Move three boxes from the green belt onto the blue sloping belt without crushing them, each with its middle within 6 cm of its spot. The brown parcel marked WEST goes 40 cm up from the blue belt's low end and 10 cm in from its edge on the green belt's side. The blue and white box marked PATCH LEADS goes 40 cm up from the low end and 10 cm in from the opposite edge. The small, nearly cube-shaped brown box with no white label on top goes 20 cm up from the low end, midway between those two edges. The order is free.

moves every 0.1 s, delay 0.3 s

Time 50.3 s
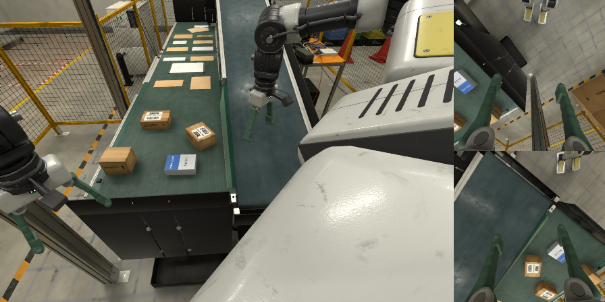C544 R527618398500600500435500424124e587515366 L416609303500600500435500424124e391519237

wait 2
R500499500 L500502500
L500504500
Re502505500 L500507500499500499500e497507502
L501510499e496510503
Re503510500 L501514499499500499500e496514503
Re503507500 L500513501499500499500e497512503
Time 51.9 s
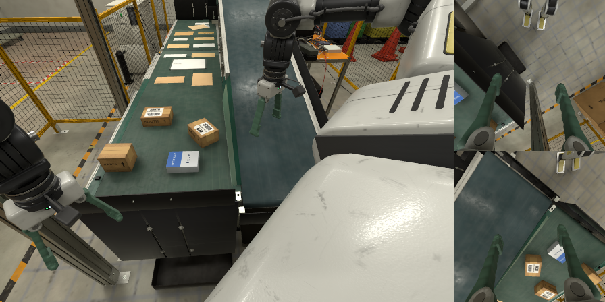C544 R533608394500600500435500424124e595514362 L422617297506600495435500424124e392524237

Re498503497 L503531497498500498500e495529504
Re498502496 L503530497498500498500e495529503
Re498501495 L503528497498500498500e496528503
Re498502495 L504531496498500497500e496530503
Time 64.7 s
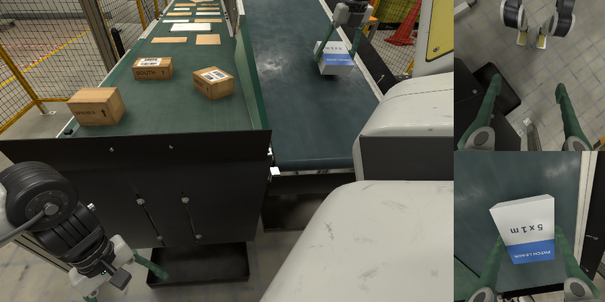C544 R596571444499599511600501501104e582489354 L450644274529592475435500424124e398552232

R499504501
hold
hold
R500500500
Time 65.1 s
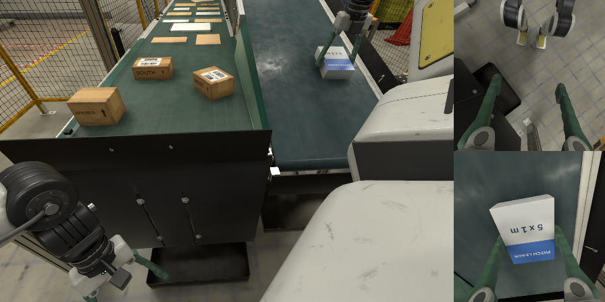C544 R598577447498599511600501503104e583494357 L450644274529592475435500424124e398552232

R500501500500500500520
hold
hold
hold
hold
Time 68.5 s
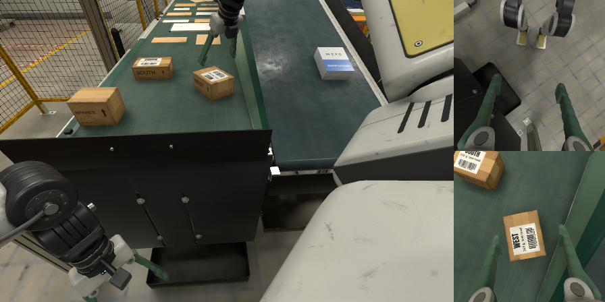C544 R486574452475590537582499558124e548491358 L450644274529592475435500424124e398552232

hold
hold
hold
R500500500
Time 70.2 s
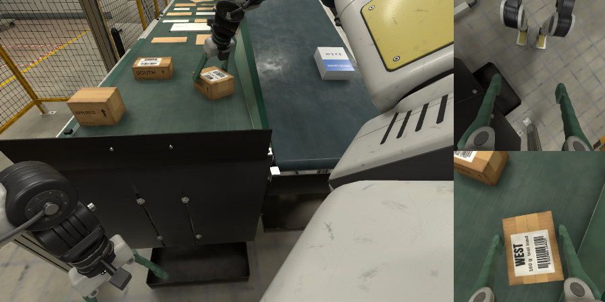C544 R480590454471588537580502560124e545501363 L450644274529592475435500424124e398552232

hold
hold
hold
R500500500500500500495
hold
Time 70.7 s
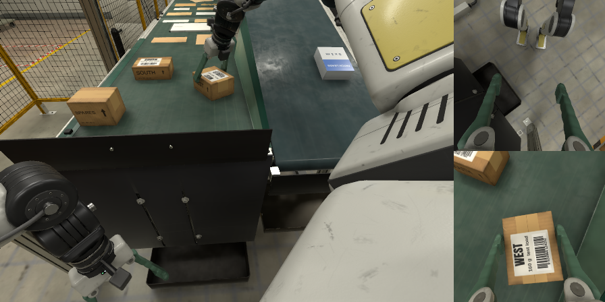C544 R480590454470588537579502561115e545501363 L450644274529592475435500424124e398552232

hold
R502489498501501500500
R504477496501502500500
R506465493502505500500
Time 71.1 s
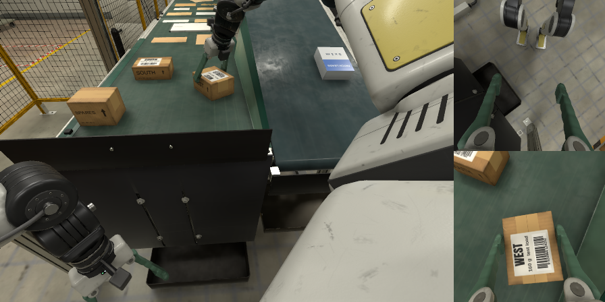C544 R480590454470588537579502561115e545501363 L450644274529592475435500424124e398552232

R508460492503507500500
R509464493503507500500
R508474495502505500500e510487494
R505487498e506497499
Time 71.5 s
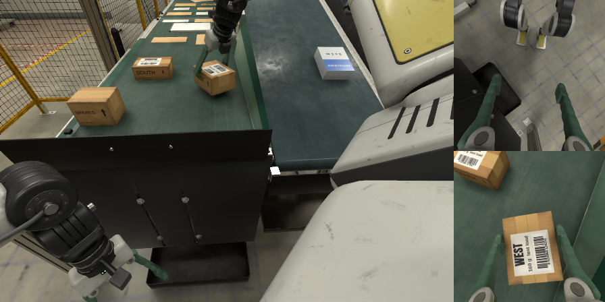C544 R482582452471587540582501558115e548495360 L450644274529592475435500424124e398552232

R501496500
R500500500
hold
R501497499500501500500
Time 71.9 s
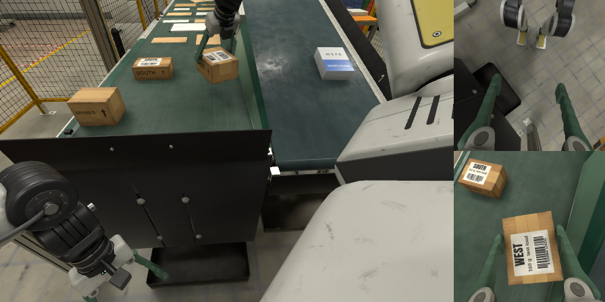C544 R485570450474586545586499551115e553489357 L450644274529592475435500424124e398552232

R506485497501503500500
R513472495502505500500e513488494
R524464493503507500500e524486492
R534464492504508500500e531485490
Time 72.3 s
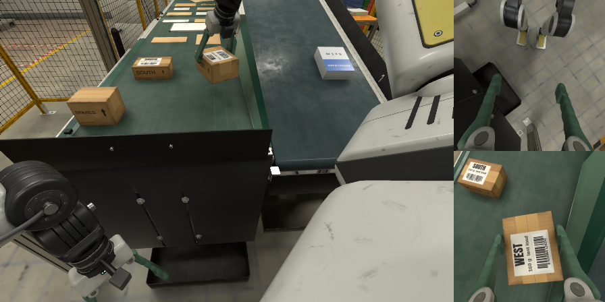C544 R485569450475586545586499551115e553488357 L450644274529592475435500424124e398552232

R543475494504508500500
R550488497504508500500
R554497499504508501500
R554501499504507502500
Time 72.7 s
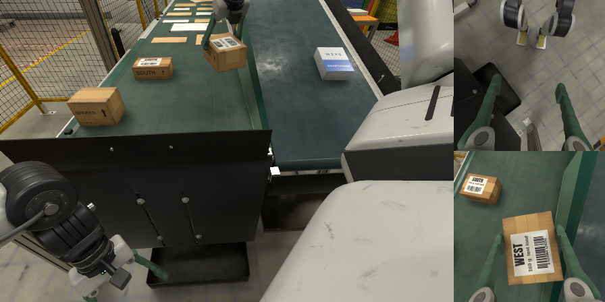C544 R495556447479583552591497542115e563483354 L450644274529592475435500424124e398552232

R554503499504507501500
R553504500504507501500
R551505500504506502500
R549507500504505502500
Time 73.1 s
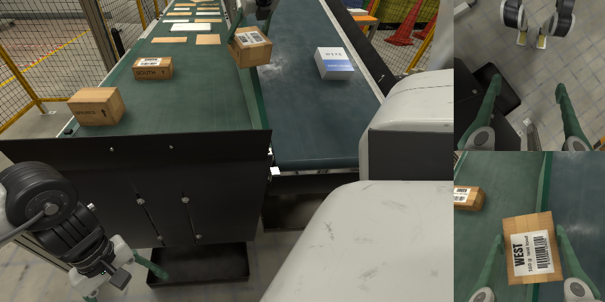C544 R515553447483579558594496533115e584483350 L450644274529592475435500424124e398552232

R543508501504505501500
R535510502503504501500
R521515504501503500500
R509518505
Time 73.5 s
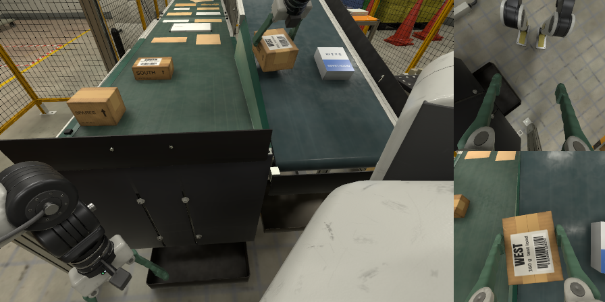C544 R538555447486575565597498524115e605493347 L450644274529592475435500424124e398552232

R503516504
R500510503
R500504501
hold
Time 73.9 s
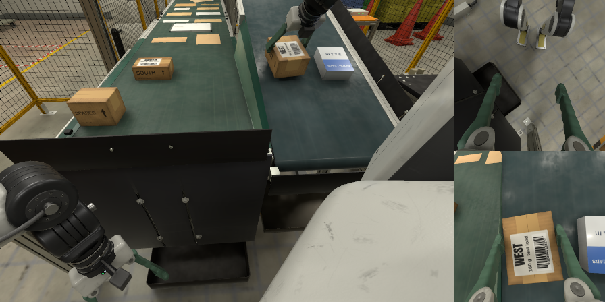C544 R551562449489573568598498519115e613501346 L450644274529592475435500424124e398552232

R500500500
R500500500
R500500500500500500514
hold
hold
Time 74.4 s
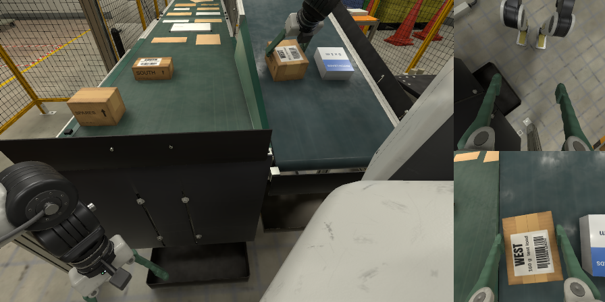C544 R551565449489572568598498519115e613503347 L450644274529592475435500424124e398552232

hold
hold
hold
hold
hold
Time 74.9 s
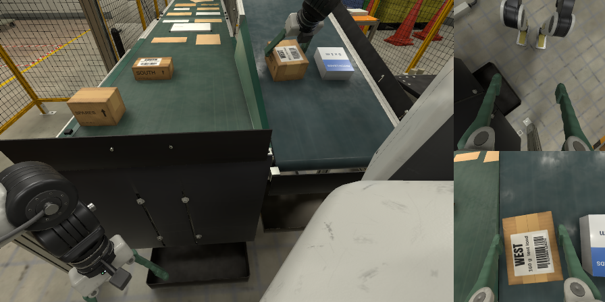C544 R551565449489572568598498519124e613503347 L450644274529592475435500424124e398552232

R501488493
R500476486500499501500
R494471481501494503500e514494485
R487474478501489505500
R477481479501485507500
R469489481501483508500
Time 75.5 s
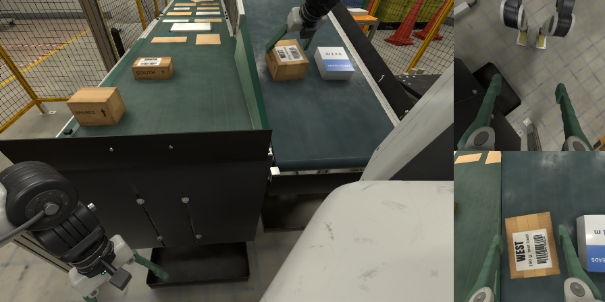C544 R551561447488572568598498519124e615501344 L450644274529592475435500424124e398552232

R464496483501483509500
R462499484502483509500
R460501485503483508500
R460503486504484508500
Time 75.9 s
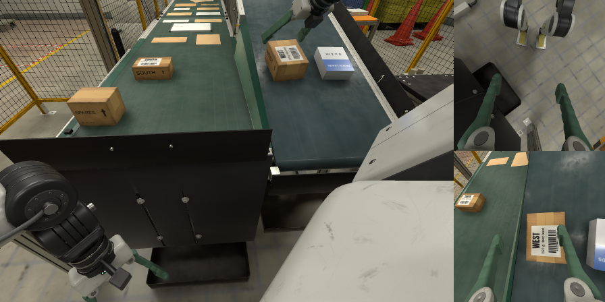C544 R542551437467569565592507539124e623505339 L450644274529592475435500424124e398552232

R459505486504484509500
R458506486504483509500
R456506486505483508500
R454507486506483508500
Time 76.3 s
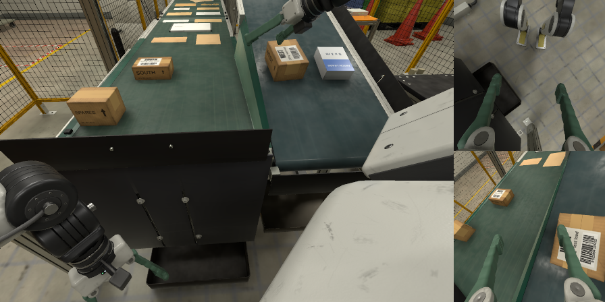C544 R525551430444561557578515561124e626514340 L450644274529592475435500424124e398552232

R452507486506483508500
R451506486506484508500
R449505486506484507500
R447504487506485506500
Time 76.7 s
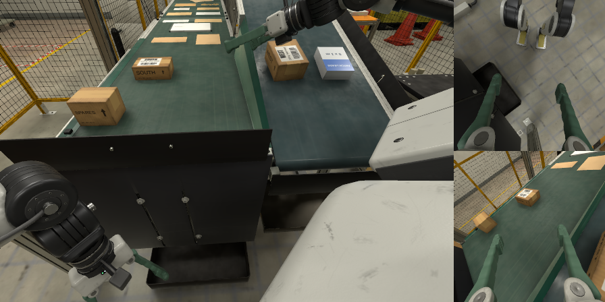C544 R508553425427550546561518577124e624522344 L450644274529592475435500424124e398552232

R446503487506486505500
R447501487506488503500e457539523
R447499488506489502500e453530521
R446498488505489501500
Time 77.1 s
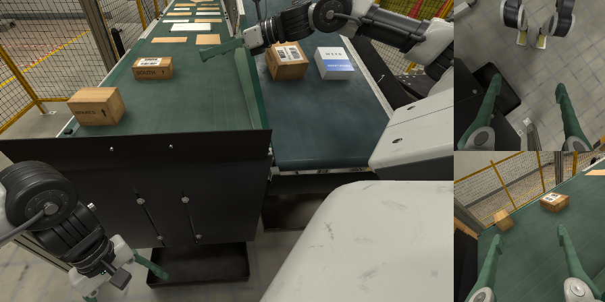C544 R483556417411537527535515592124e614539354 L450644274529592475435500424124e398552232

R446499488504490499500
R446496489504492498500
R447494490503493497500
R448493491503494496500
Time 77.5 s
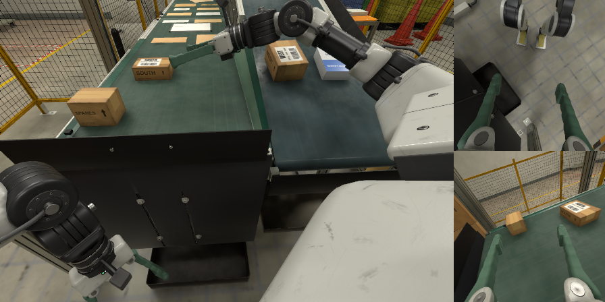C544 R459556412406532513517508598124e593554363 L450644274529592475435500424124e398552232

R448494492502495494500
R447496493502496493500
R447498493502497493500
R447503492501498492500
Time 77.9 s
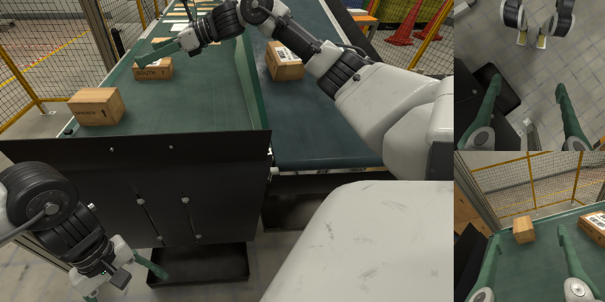C544 R439555408406535505506503600124e567554369 L450644274529592475435500424124e398552232

R449509494501499491500
R452515494501499491500
R459521495501499492500e448474483
R466527497500500492500e454475480
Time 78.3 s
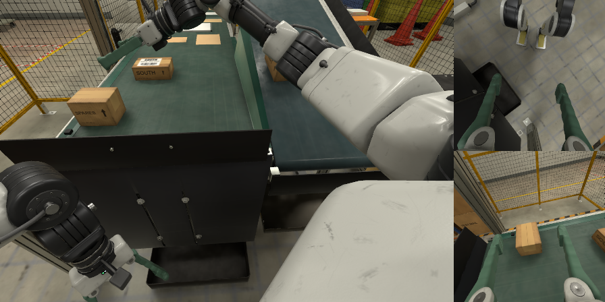C544 R412554403411545499499500600124e540544369 L450644274529592475435500424124e398552232

R473529500500501492500e457478476
R480527501501501494500e463487478
R488522501501501496500
R495513502
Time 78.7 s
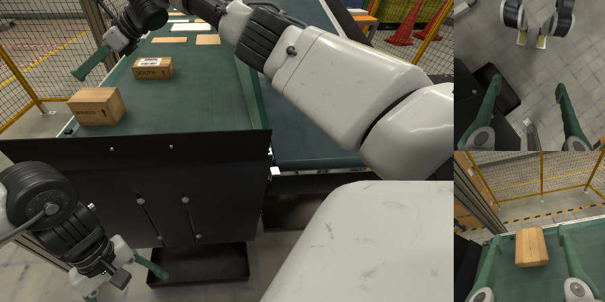C544 R394562401418556496496500600124e516531360 L450644274529592475435500424124e398552232

hold
R500500501
hold
R499503499
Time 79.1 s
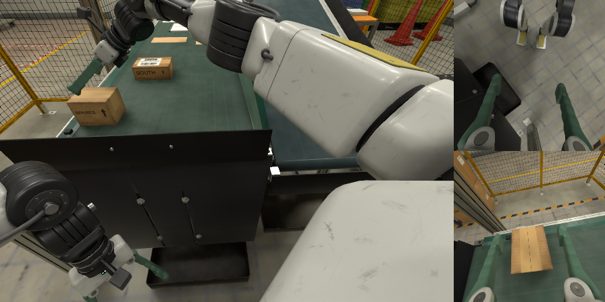C544 R388571400421562497496500600124e504527352 L450644274529592475435500424124e398552232

R497508494
R494514491
R492521494
R491523497
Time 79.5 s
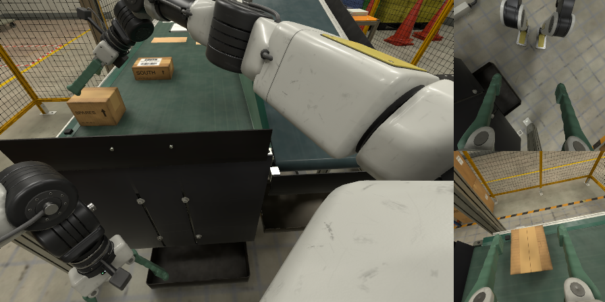C544 R388571401421562498496499600124e504528353 L450644274529592475435500424124e398552232

R493519499
R496512501
R498506501
hold
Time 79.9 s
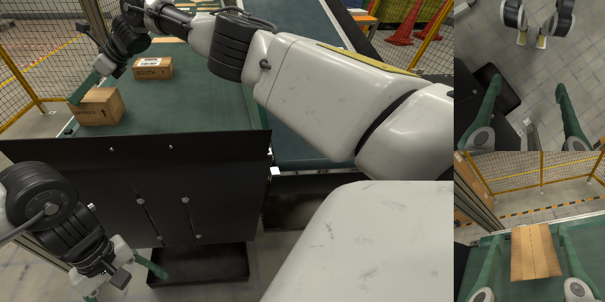C544 R384580398421562497496500600124e503533353 L450644274529592475435500424124e398552232

R500500500
hold
R501500500500500499478
hold
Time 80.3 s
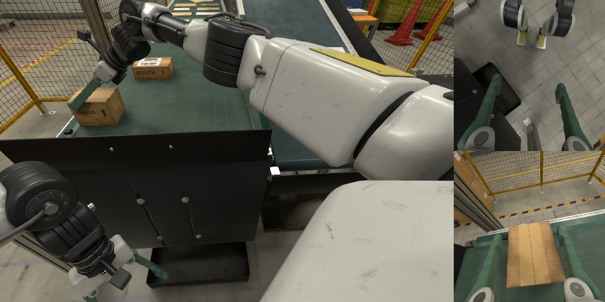C544 R383583398421562497496499600124e501535351 L450644274529592475435500424124e398552232

R499500500500500500500
hold
R500500500
R500500499500500500496
